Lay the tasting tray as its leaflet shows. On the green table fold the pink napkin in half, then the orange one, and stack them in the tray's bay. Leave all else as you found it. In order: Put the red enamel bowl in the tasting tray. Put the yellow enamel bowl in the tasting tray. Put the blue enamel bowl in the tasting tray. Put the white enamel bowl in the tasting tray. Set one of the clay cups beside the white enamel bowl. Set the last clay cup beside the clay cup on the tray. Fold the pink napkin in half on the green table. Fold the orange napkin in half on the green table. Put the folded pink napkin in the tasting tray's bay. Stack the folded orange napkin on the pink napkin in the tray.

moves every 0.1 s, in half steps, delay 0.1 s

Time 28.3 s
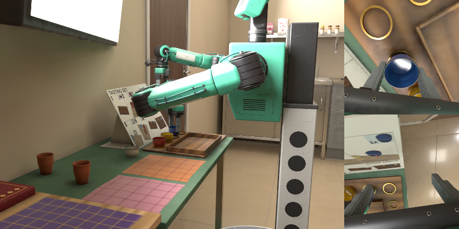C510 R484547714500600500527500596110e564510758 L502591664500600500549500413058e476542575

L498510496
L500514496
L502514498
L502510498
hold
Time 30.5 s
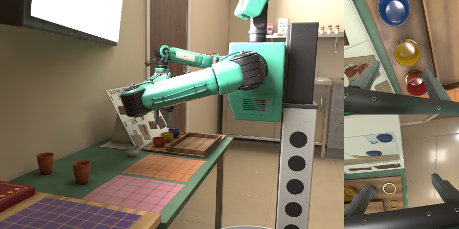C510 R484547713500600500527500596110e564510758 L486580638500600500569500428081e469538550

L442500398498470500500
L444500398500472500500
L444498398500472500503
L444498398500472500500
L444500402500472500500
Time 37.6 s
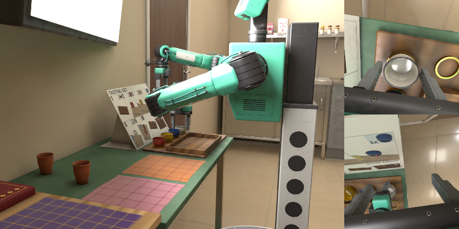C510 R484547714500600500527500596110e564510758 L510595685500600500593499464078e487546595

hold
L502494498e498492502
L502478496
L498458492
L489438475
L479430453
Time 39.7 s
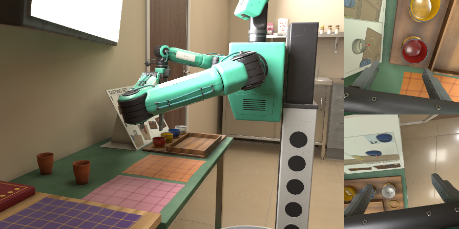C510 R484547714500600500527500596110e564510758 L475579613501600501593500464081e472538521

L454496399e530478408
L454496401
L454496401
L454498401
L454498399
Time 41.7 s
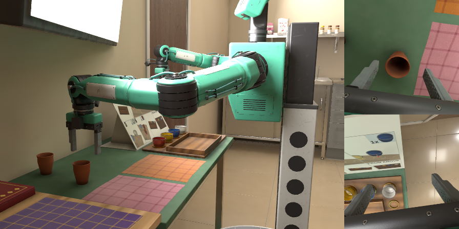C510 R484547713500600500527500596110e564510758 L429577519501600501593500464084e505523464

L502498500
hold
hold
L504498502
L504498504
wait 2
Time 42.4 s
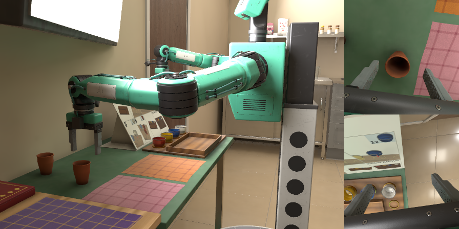C510 R484547713500600500527500596110e564510758 L429578519500600501593500464084e505523464

hold
L496510494
L493526488
L493546488
L493554490
L496550494
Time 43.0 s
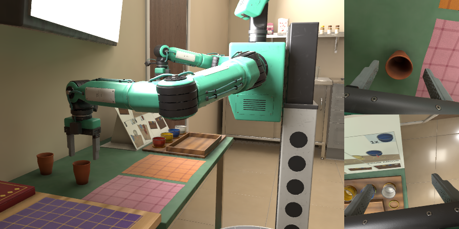C510 R484547713500600500527500596110e564510758 L428583517501600501593500464084e505524465

L500534498498500502466
L502518500
L502504500500500500500
hold
L502500500
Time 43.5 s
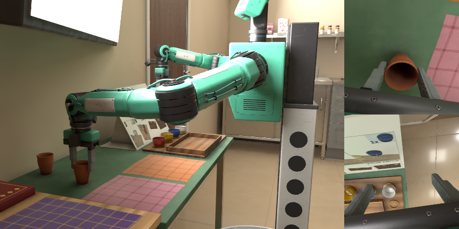C510 R484547713500600500527500596110e564510758 L427591516500600500593500464057e505526465

L502500500500500500492
hold
L502498500500500500490
L502480500
L504456502
L508426508
L515410519e494472500
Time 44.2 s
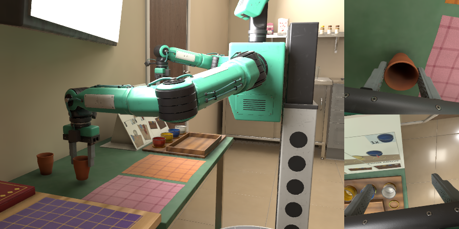C510 R484547713500600500527500596110e564510758 L427586517501600500593499464056e505526465

L530414542
L544434565
L555462583
L559484590
L563494594
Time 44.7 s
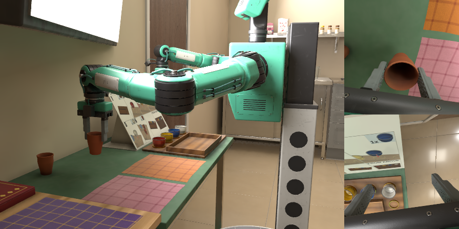C510 R484547713500600500527500596110e564510758 L437569532500600500593500464056e503521466

L563498594
L563498594
L563498592e462510538
L563498592
L563498592
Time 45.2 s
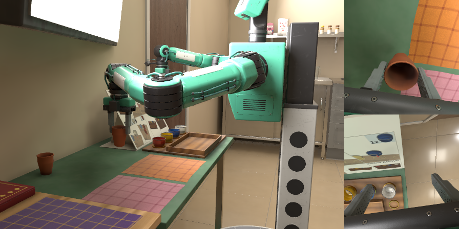C510 R484547713500600500527500596110e564510758 L453569557500600500593500464056e496524473

L562500594
L563500594
L563498592
L563498592
L563498592e453514583
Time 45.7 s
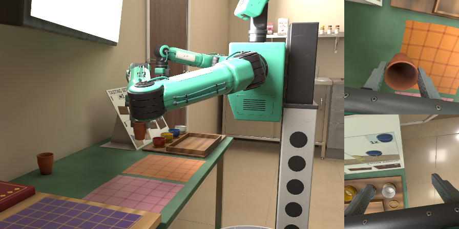C510 R484547713500600500527500596110e564510758 L470569582500600500593500464056e484529489

L561498592e454510591
L561498592e458508598
L563498592e458484596
L563498592e464482604
L561498592e472496606
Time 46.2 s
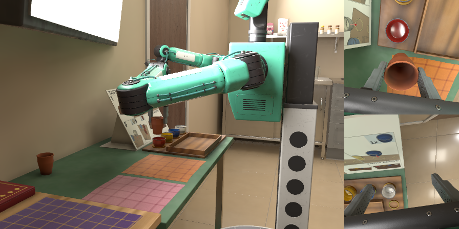C510 R484547713500600500527500596110e564510758 L486569606500600500593500464056e472530513

L561498592e479506611
L561498590e485500609
L563498590e489474614
L563498590e495468612
L561498590
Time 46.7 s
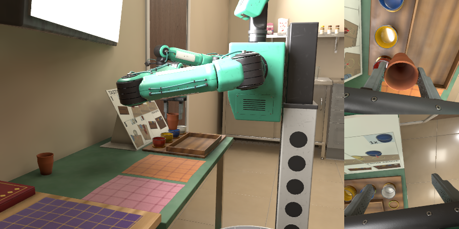C510 R484547714500600500527500596110e564510758 L502569631500600500593500464056e467527544

L561498592502500498500
L561498592
L563498590
L561498590
L561498590
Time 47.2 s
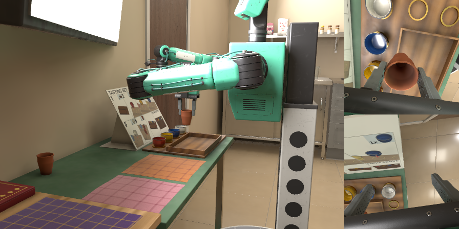C510 R484547714500600500527500596110e564510758 L518569656500600500593500464056e471526573

L561504590
L559516586
L546542567
L531564546
L515562521
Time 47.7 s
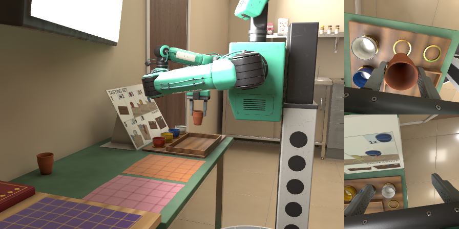C510 R485547714500600500527500596110e564510758 L532576677500600500593500464056e483527598

L504546506
L500524498
hold
hold
hold
hold
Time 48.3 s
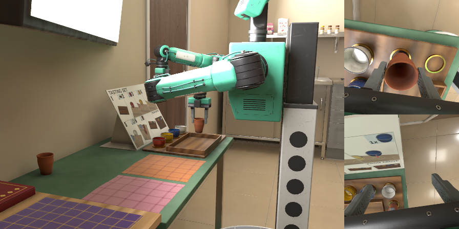C510 R484547714500600500527500596110e564510758 L534584679500600500593500464056e485533600

hold
L500498496
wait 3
L500500500
L500502500
L500508500
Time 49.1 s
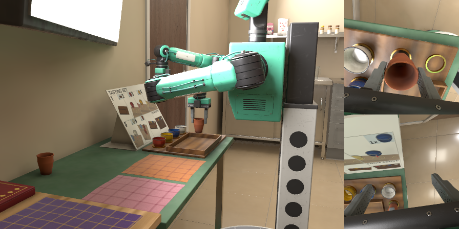C510 R484547714500600500527500596110e564510758 L533584679500600500593500464056e485533599

L500514498
L502512498e502502502
L502508498e500500500
Le500500500
L500500498
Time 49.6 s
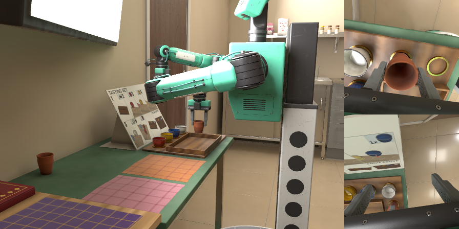C510 R484547714500600500527500596110e564510758 L533588680500600500593500464056e485533599

hold
hold
L502498498500500500521
hold
hold
hold
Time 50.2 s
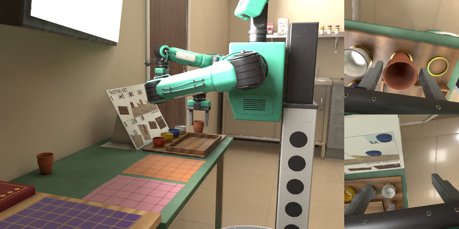C510 R484547714500600500527500596110e564510758 L533588680501600500593500464078e485534599

L500496496
L500478496
L498456494
L487436481
L470428462
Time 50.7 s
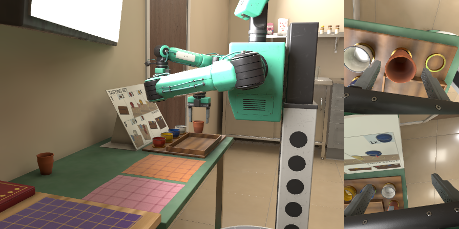C510 R484547714500600500527500596110e564510758 L533582679501600500593500464077e485532599

L452448437
L437476418
L429492410
L429498410e458496397
L431500412e464494396
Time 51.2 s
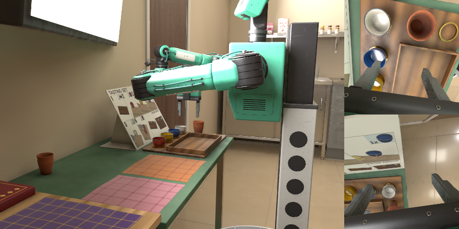C510 R484547713500600500527500596110e564510758 L517573661501600501593500464077e474527582

L431500412
L431498412
L429498412498500500503
L429498412
L431498412
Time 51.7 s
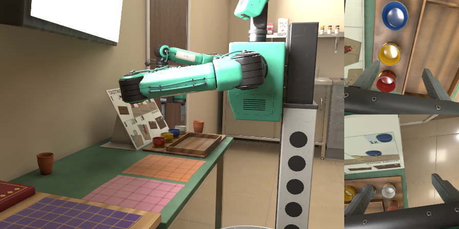C510 R484547713500600500527500596110e564510758 L498573638501600500593499464080e467526553

L431498412500500502500
L431500414
L429500412
L431498412e518486403
L429498412
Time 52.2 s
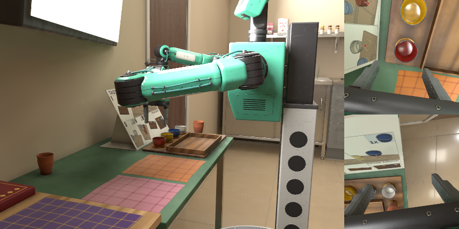C510 R484547714500600500527500596110e564510758 L479573614500600500593500464080e468525525

L429498414
L427498415
L425498415
L421498419
L418498423
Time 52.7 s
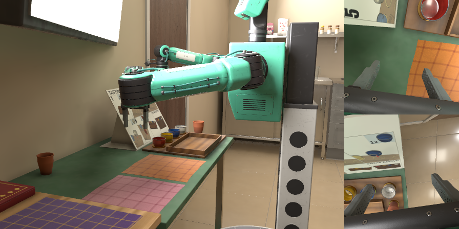C510 R484547713500600500527500596110e564510758 L459573592501600500593499464080e475522502

L416498427e520490459
L414498429e516486469
L412498431
L414498433500500502503
L412498431
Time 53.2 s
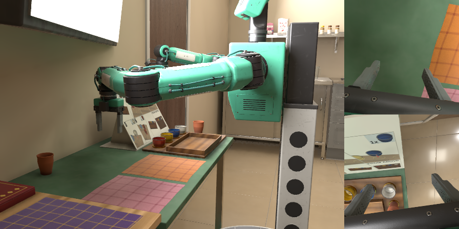C510 R484547713500600500527500596110e564510758 L436573573501600500593499464080e480520491

L412498433
L412498433
L414498433
L412498433e487490519
L410498432
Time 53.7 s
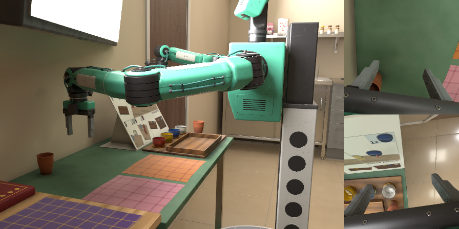C510 R484547713500600500527500596110e564510758 L412573555501600500593499464083e481519491

L414500435
L425504443
L450516461
L475526482
L492520496
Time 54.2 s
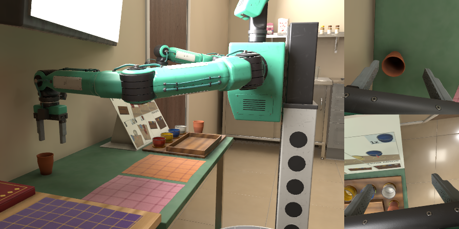C510 R484547713500600500527500596110e564510758 L394576541501600501593499464083e477519498

L500504500
hold
hold
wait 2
L502498502
L504498502
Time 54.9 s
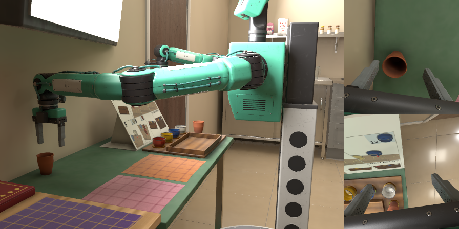C510 R484547713500600500527500596110e564510758 L393577540501600500593499464083e476520498

L504498502
hold
hold
L494510494
L485526487
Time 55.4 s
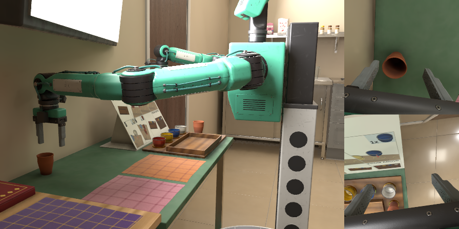C510 R484547713500600500527500596110e564510758 L393577541501600500593500464083e476520498

L483546485
L485556487
L490550491
L498536498500498502466
L502516500
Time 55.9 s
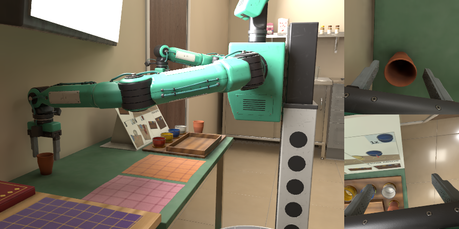C510 R484547713500600500526500596110e564510758 L389590538501600500593499464083e475525503

L502506500
hold
hold
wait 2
L502478498500500500490e496486504
L504454500
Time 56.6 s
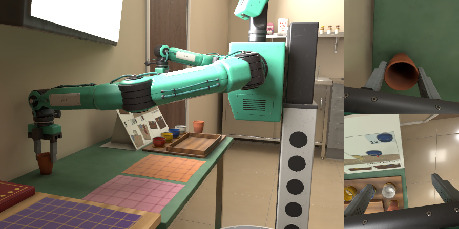C510 R484547713500600500527500596110e564510758 L389591538500600500594500465056e475526503

L512422507500502500500
L523408515
L544414535500504500500
L567436552500508500500
L582464563500510498500e514490475
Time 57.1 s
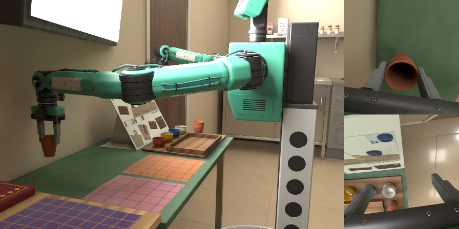C510 R484547713500600500527500596110e564510758 L393574542500600500593500463056e476518498

L588484569502510498500e511494479
L590496571502508498500e509500485
Re496498498 L592500574500508498500
L592498574500510498500
L594500574500510498500
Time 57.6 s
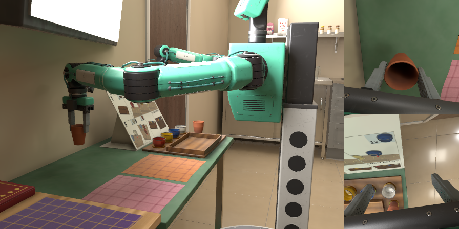C510 R484547713500600500527500596110e564510758 L416569559500600500590500456056e480517491

L592500574502510498500
L590500573502510498500
L590500571500510498500
L594500574500510500500
L590498571500510500500
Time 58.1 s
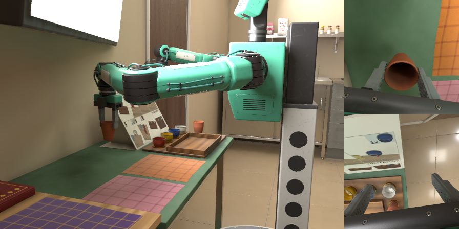C510 R484547713500600500527500596110e564509758 L439569579500600500585500448056e479519494

L590498571500510498500e477504545
L590500570500508498500e477502547
L590500571500508500500e475504557
L592498572500510500500e474506563
L588498569500510498500e476510571
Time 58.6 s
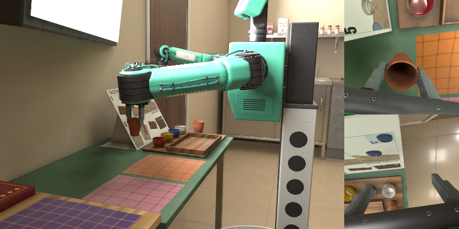C510 R484547713500600500527500596110e564509758 L463569598500600500581500441056e473520506

L588498569502510498500e478506573
L590500570502510500500
L590498570500510500500
L588498569500508498500
L590498571500510498500
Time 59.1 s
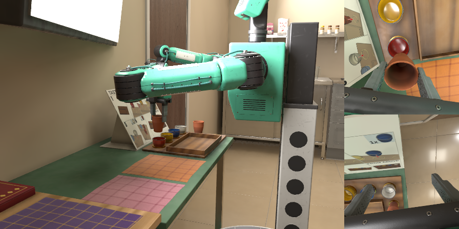C510 R484547713500600500527500596110e564509758 L487569617500600500575500434056e467521526

L588498569500510500500
L590498570500510500500
L590498570502510500500
L588498567502508500500
L588498567502508500500
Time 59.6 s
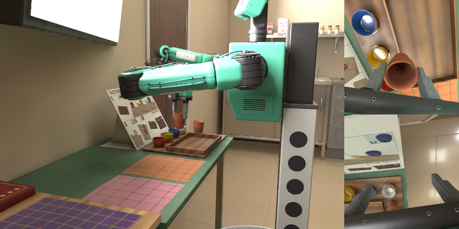C510 R484547714500600500527500596110e564509758 L510569636500600500569500427056e467523555

L590498570500510498500
L590498570500510498500
L588498569502510500500
L588500569502510500500
L588504567500508500500
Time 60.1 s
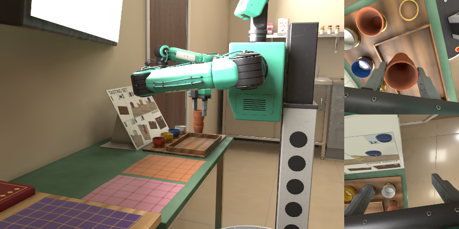C510 R484547714500600500527500596110e564509758 L534569655500600500562499422056e475524584

L584514565500508500500
L567540552502508500500
L548562537
L525562518
L510548505
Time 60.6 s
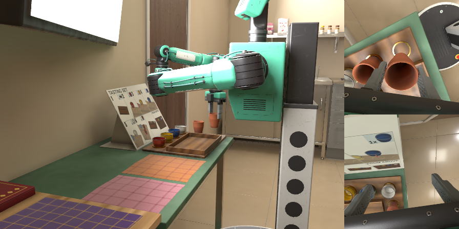C510 R485547714500600500527500596110e564509758 L553577671500600499557499418056e488528605

L502524498
L500506496500502500500
L500498498
hold
hold
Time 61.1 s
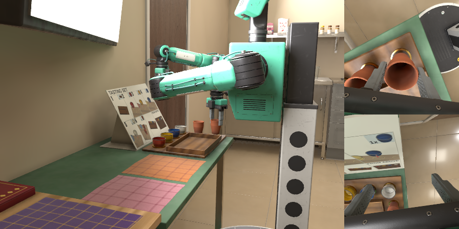C510 R484547714500600500527500596110e564509758 L554584672500600500556499417056e489531605

hold
L500498496
hold
L500498496
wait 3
L502500498
L502504500
